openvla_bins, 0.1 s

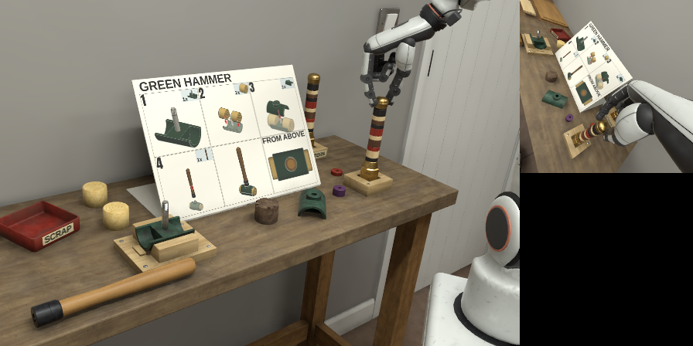R 278 -174 1265, -7 91 41, -95 -19 25, 2, tips 3 48 177, 39 79 178, 9 63 99, -14 58 89, -30 57 80. Base. Camera 561, 7 -91 -41

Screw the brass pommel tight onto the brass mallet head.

128 128 128 128 128 128 0 130 127 128 127 129 128 128 128 128 128 128 128 128 128 128 128 128 128
